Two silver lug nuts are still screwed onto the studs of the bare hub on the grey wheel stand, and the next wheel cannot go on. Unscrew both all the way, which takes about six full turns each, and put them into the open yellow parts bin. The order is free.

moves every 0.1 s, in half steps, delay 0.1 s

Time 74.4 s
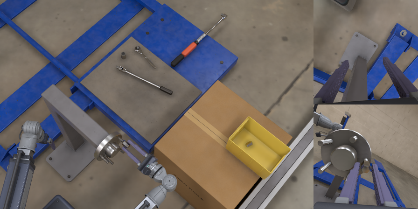C565 R470923399427500568565468569028e498923339 L368986417500600500401500512080e366923393

R500498500410500586500
R500498500410500586500
R500498500410500586500
R500498500410500586500
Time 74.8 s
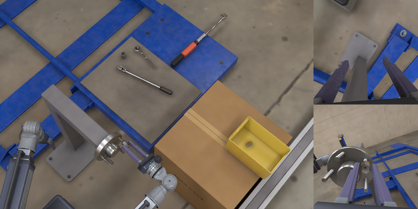C565 R470923399427500568559551563028e498923339 L368986417500600500401500512080e366923393

R500498500411500584500
R500498500417500578482
R500500500443500552500
hold
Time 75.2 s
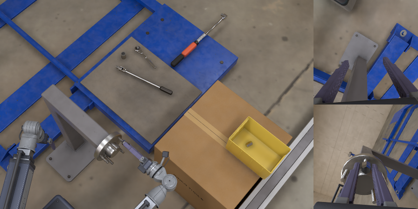C565 R470923399427500568516597518028e498923339 L368986417500600500401500512080e366923393

hold
R499498498500500500500
hold
R499498498507500496500
R499498498535500469500
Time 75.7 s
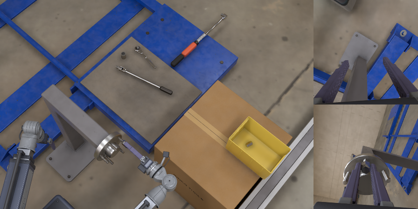C565 R470923399427500568512599513021e498923339 L368986417500600500401500512080e366923393

R499498498566500439500
R499498498585500420500
R499498498590500414500
R501500497589500416500
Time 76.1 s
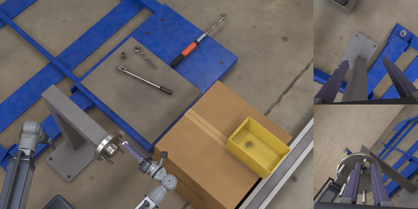C565 R470923399427500568543578546021e498923339 L368986417500600500401500512080e366923393

R501500497589500416500
R501500497589500416500
R501500497590500414500
R501500497589500416500
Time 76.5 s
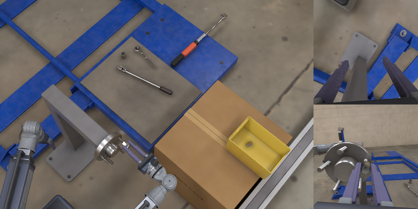C565 R470923399427500568568505573021e498923339 L368986417500600500401500512080e366923393

R501500497590500414500
R501500497590500414500
R501500497589500416500
R502500499589500416500
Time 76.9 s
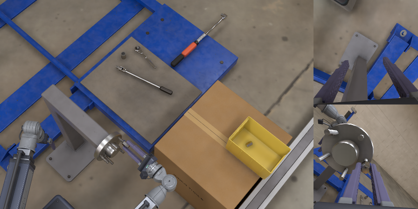C565 R470923399427500568548428551021e498923338 L368986417500600500401500512080e366923393

R502500499589500416500
R502500499589500416500
R502500499589500416500
R502500499590500414500
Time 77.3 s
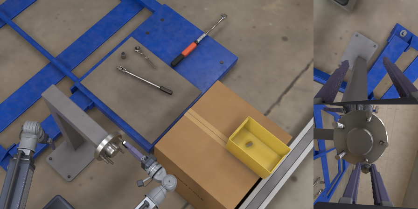C565 R470923399427500568495400495021e498923338 L368986417500600500401500512080e366923393

R502500499590500414500
R502498499590500414500
R500498500590500414500
R500498500590500417500
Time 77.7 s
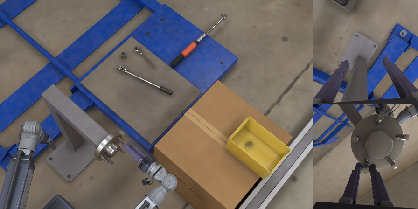C565 R470923399427500568450431447021e498923338 L368986417500600500401500512080e366923393

R500498500590500417500
R500498500591500416500
R500498500591500416500
R500498500591500416500
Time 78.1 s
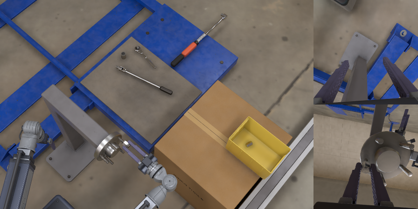C565 R470923399427500568433519428021e499923339 L368986417500600500401500512080e366923393

R501496497591500416500
R501496497590500417500
R501496497585500420515
R501498497558500446507
